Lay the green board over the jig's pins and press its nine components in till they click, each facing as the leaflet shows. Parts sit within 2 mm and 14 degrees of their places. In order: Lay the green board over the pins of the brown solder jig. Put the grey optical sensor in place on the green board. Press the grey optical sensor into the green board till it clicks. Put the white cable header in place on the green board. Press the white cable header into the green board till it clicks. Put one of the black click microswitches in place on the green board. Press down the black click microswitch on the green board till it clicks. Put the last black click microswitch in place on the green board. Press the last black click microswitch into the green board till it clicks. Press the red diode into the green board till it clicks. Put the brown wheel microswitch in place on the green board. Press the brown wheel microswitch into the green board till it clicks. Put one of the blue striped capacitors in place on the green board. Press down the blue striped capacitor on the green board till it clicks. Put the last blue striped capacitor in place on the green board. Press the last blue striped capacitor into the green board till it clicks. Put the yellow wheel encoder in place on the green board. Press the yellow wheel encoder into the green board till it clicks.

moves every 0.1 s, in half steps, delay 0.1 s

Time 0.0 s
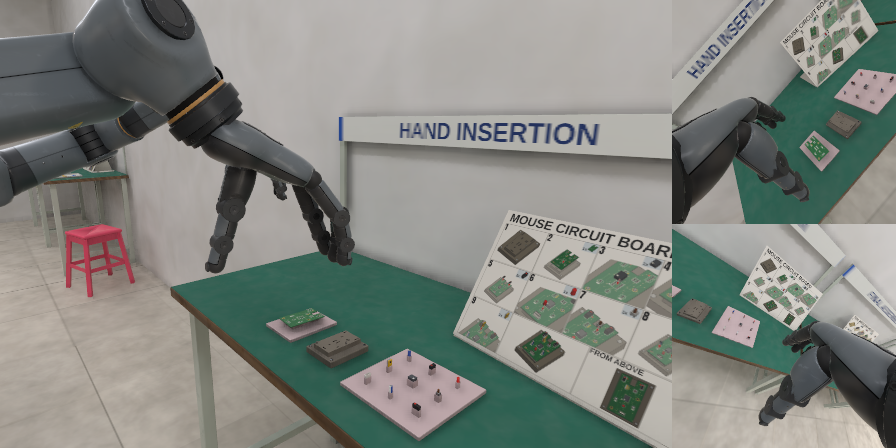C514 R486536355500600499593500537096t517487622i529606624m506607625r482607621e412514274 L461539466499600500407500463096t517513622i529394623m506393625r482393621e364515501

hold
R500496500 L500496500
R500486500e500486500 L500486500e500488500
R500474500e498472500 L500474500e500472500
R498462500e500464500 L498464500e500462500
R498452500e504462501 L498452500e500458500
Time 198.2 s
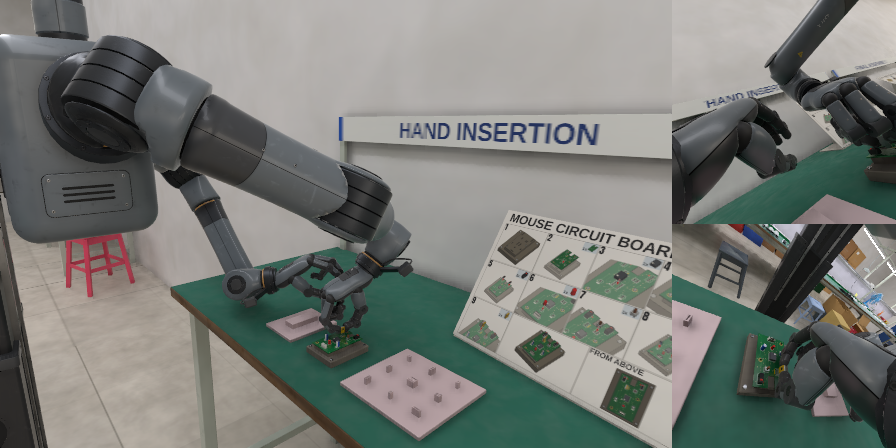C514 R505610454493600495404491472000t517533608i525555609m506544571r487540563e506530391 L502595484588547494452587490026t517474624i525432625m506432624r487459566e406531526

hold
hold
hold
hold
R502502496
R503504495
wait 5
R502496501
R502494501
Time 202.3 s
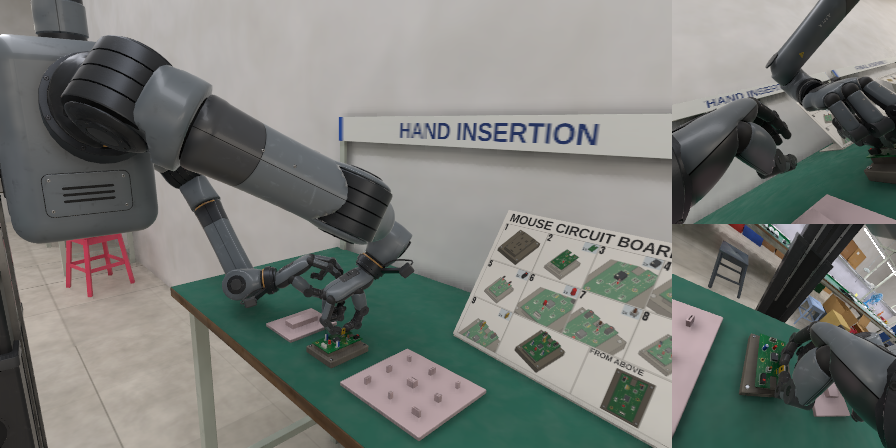C514 R505611454493600495404491472000t517534608i525555609m506544571r487540563e506530391 L502595484588547494452587490026t517474624i525432625m506432624r487459566e406531526

hold
hold
hold
hold
hold
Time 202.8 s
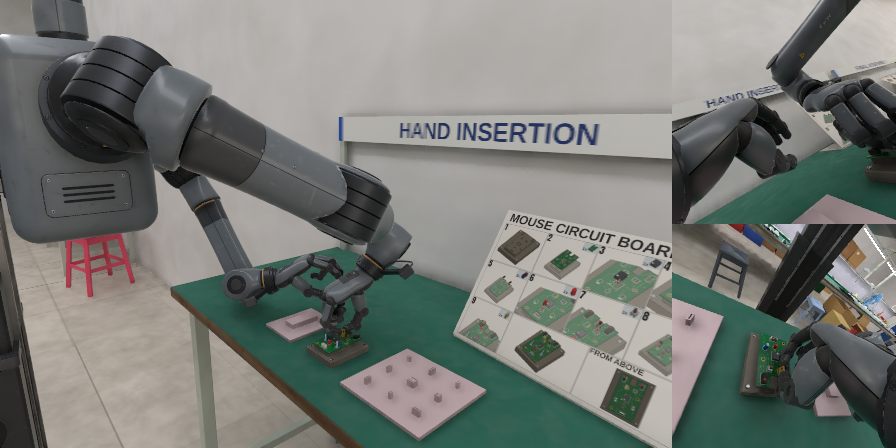C514 R505611454493600495404491472000t517534608i525554609m506544571r487540563e506530391 L502595484588547494452587490026t517474624i525432625m506432624r487459566e406531526

hold
hold
Ri500501500
Rt500499500i500502500
Rt500498500i500503500
Rt500497500i500503500
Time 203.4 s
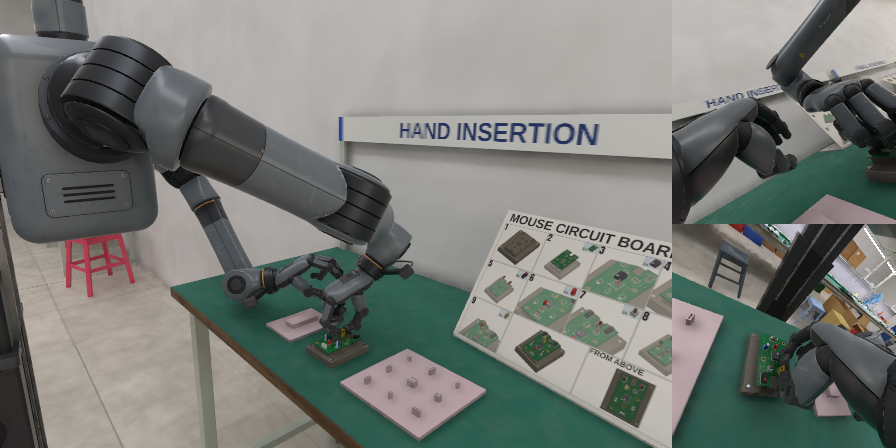C514 R505611454493600495404491472000t517533608i525556609m506544571r487540563e506530391 L502595484588547494452587490026t517474624i525432625m506432624r487459566e406531526

Rt500496500i500503500
Rt500498500i500504500m500500502r500500501
hold
Ri500503500m500500501r500500501
hold
Ri500502501
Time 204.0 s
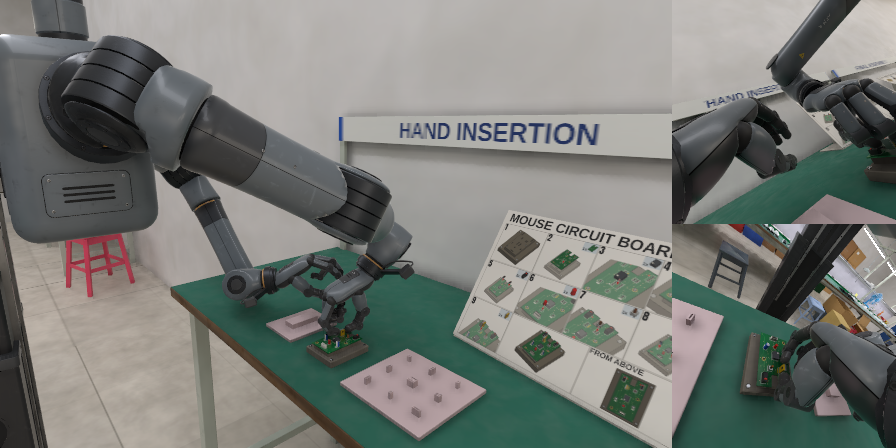C514 R505611454493600495404491472005t517530608i525561608m506544573r487540565e506530391 L502595484588547494452587490026t517474624i525432625m506432624r487459566e406531526

Ri500502501
hold
hold
hold
hold
hold
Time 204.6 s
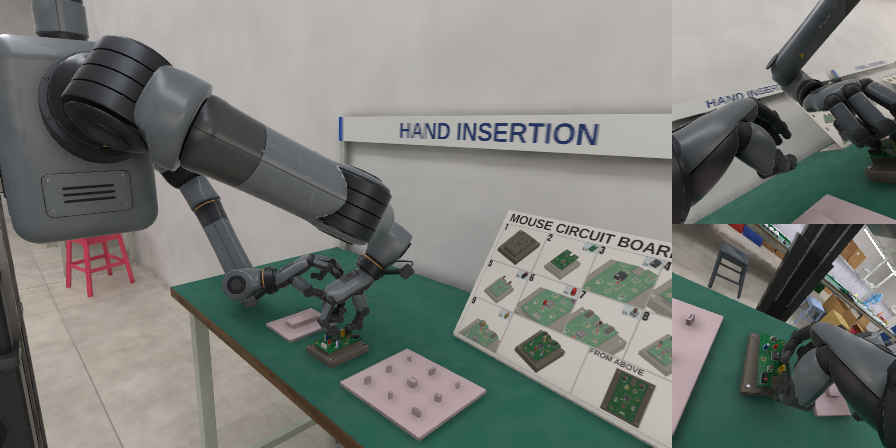C514 R505611454493600495404491472006t517530608i525562609m506544573r487540565e506530391 L502595484588547494452587490026t517474624i525432625m506432624r487459566e406531526

R500496500503498499500
R500490500503496499500
R503486499500494500500m500500501r500500501
R503484499500494500500i500499500
Rm500500502r500500501
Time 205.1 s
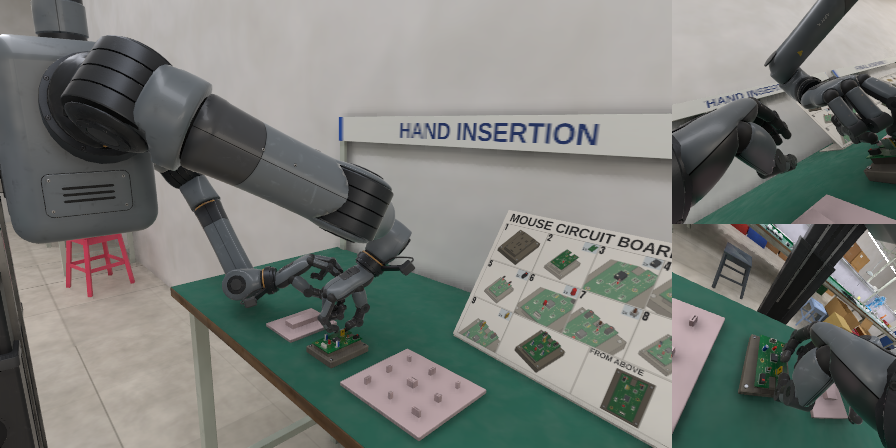C514 R505608454493600495406492468006t517530608i525562609m506544573r487540565e507529390 L502595484588547494452587490026t517474624i525432625m506432624r487459566e406531526

Rt501501500r500500501
Rr500500501
Rt500505500i499495500
Rt500504500
Rt500504500i500495500
Rt500503500i499495500
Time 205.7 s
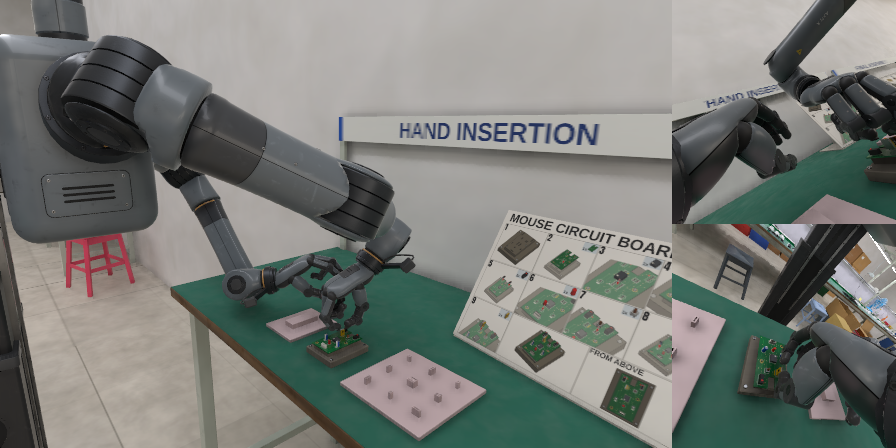C514 R505608454493600495406492468000t517534608i525558609m506544575r487540566e507529390 L502595484588547494452587490026t517474624i525432625m506432624r487459566e406531526

Ri499495500
Rt500503500i500495500
Rt500504500
Rt500504500
Rt500502499
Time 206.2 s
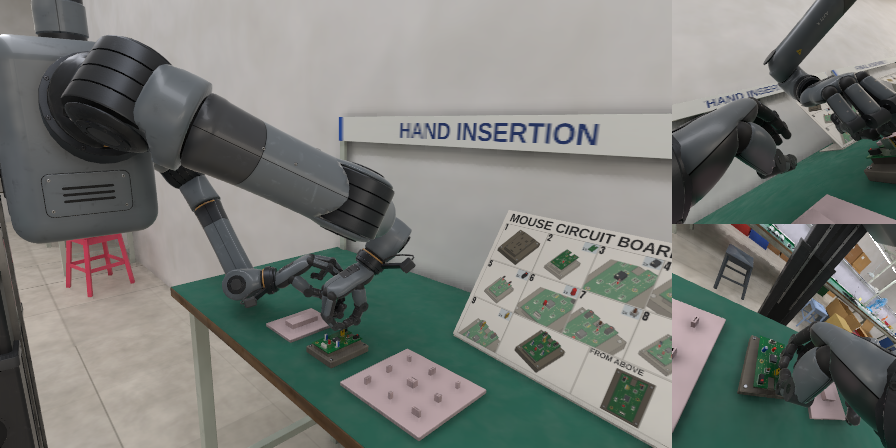C514 R505608454493600495406492468000t517538608i524551609m506544575r487540566e507529390 L502595484588547494452587490026t517474624i525432625m506432624r487459566e406531526

R501504498t501502498i500497498m500500499r500500499
R501506498t501502498m500500497r500500497
R500506500i500497498
R499506502m500500497r500500497
Rm500500497r500500497
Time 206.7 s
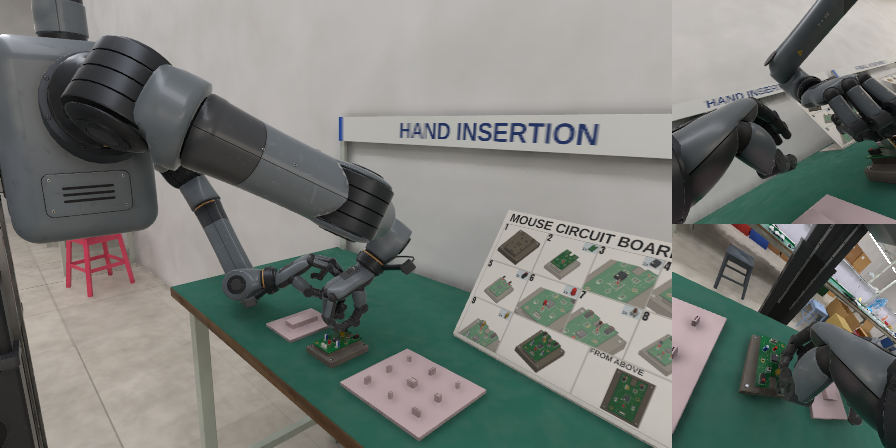C514 R506609453493600495406492468000t517539607i524550609m506544572r487540564e506529391 L502595484588547494452587490026t517474624i525432625m506432624r487459566e406531526

Rm500500497r500501498
Rr500501498
hold
R498498499m500500499
R498492499
R498480499t501501500i500500499r500500501
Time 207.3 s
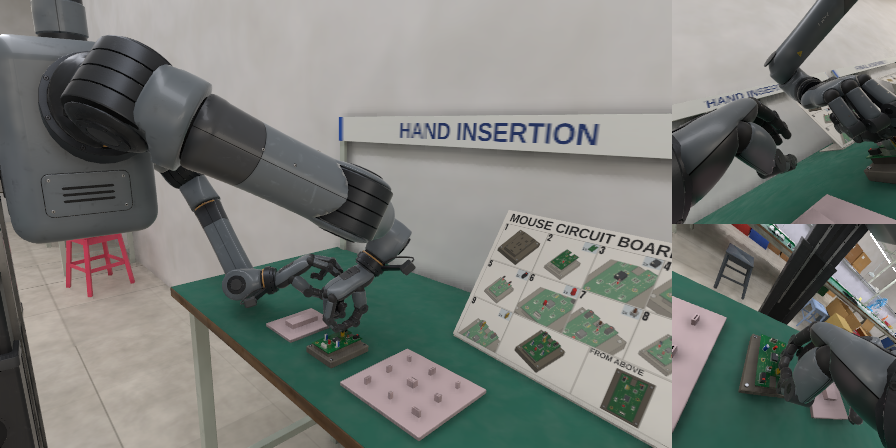C514 R505609454493600495406492468000t517539607i524550609m506544568r487541560e507529390 L502596484588547494452587490026t517474624i525432625m506432624r487459566e406531526

R501464498t500494501i501507500m500500503r500499503
R500454500t500487501i501516501m500500506r500499505e514476489
R499450502t500486501i502517501m500500506r500499505
R498450499t500489501
R495452496t500495500
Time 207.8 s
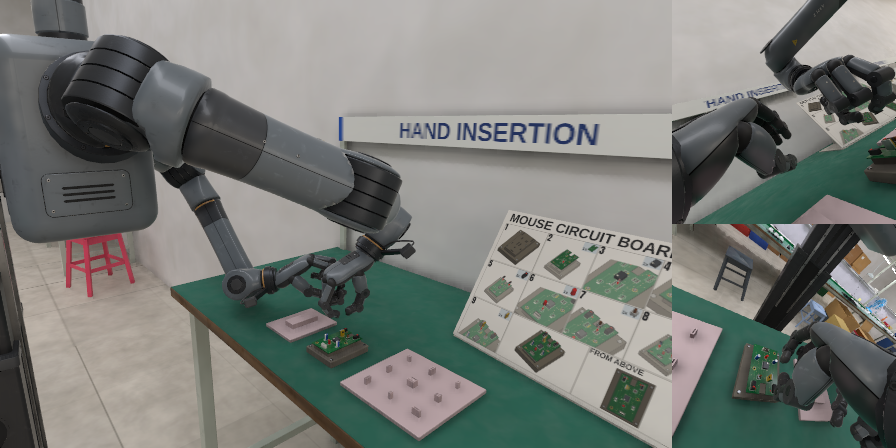C514 R505599454493600496406492468009t517529608i526564609m506544573r487540565e509525388 L502595484588547494452587490026t517474624i525432625m506432624r487459566e406531525

R494460489
R492472483
R489482482
R489494482
R493500486
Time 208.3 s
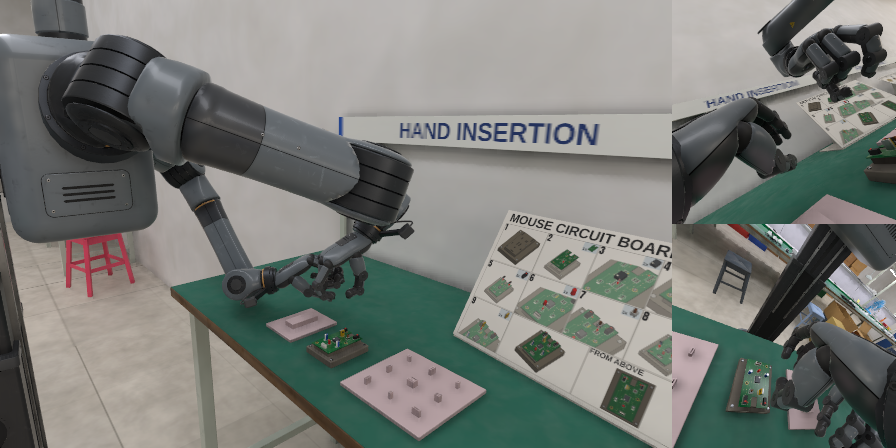C514 R503590450493600496406492468016t517524608i526569609m506544575r487540566e512521381 L502595484588547494452587490026t517474624i525432625m506432624r487459566e406531525

hold
R498500499
hold
hold
hold
L493490501t500505500i500495500m500495500
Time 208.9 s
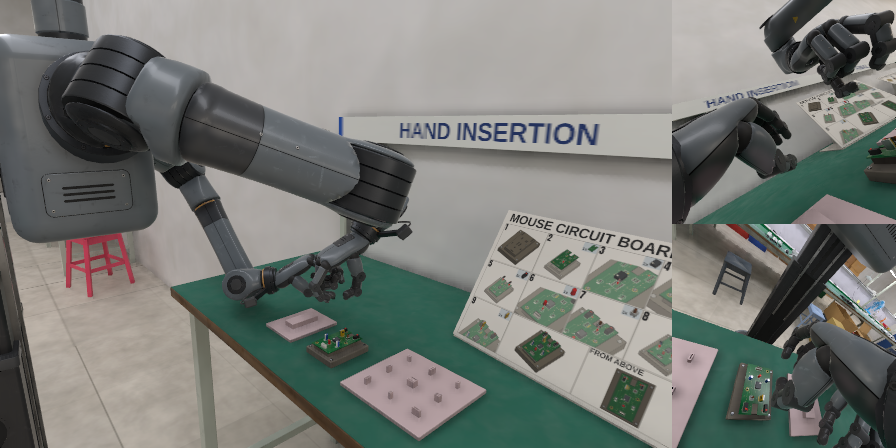C514 R502590449493600495406492468016t517524608i526569609m506544575r487540566e512522380 L502595484588547494452587490026t517474624i525432625m506432624r487459566e406531525

L485478504t500503500i500497500m500498500
L472464509t500507500i501493500m500493500
L459450512t500502500i500498500m500498500
L456442515t500506500i501494500m500494500e465448532
L458442516t500507500i501494500m500494500
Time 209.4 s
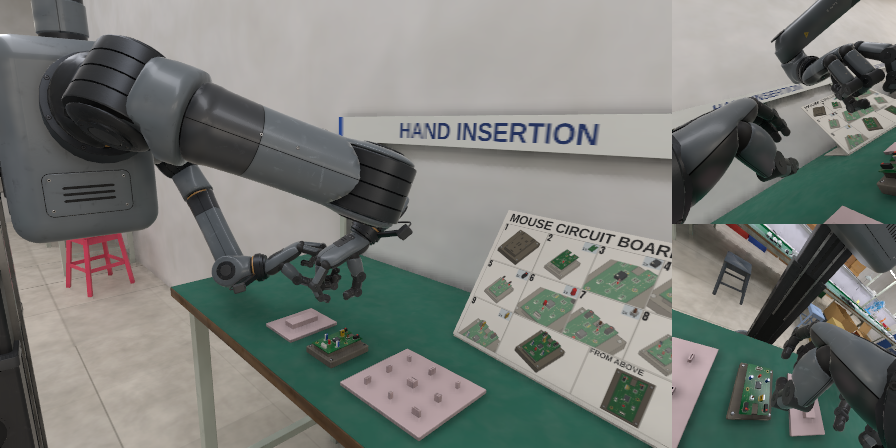C514 R502590449493600495406492468016t517524608i526569609m506544575r487540566e512522380 L493585487588548495452587490039t517481624i526425625m506425625r487459566e399522532

L470458513t500506500
L481474509
L491488505
L497496501
hold
